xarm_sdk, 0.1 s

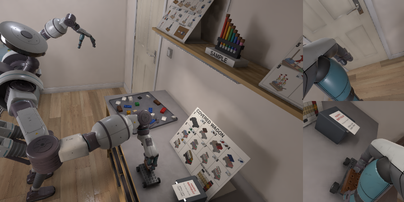R 645 -749 68, -1 -1 -100, -9 -100 1, 32, tips 22 22 153, 21 94 155, 9 56 79. L 600 481 329, 0 0 -100, -98 -18 0, 119, tips 21 14 152, 30 -130 154, 6 -130 154. Camera 269 -1279 866, 46 71 -53, 87 -47 11
right.set_servo_cartesian([645.0, -749.0, 68.2, 179.5, 0.4, -5.1])
right.set_gripper_position(227)
right.move_thumb(21.7, 22.5, 153.2)
right.move_index(21.4, 93.7, 154.6)
right.move_middle(8.6, 55.6, 78.5)
left.set_servo_cartesian([599.6, 480.9, 329.0, -180.0, 0.0, -79.9])
left.set_gripper_position(850)
left.move_thumb(21.4, 13.5, 151.9)
left.move_index(29.9, -129.6, 153.6)
left.move_middle(5.8, -130.2, 154.5)

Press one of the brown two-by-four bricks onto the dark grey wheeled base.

right.set_servo_cartesian([646.7, -750.3, 64.9, 179.2, 0.6, -4.7])
right.set_gripper_position(119)
right.move_thumb(23.2, 47.5, 148.3)
right.move_index(24.4, 69.7, 149.7)
right.move_middle(8.6, 55.6, 79.2)
left.set_servo_cartesian([599.7, 480.8, 329.0, -180.0, 0.0, -79.9])
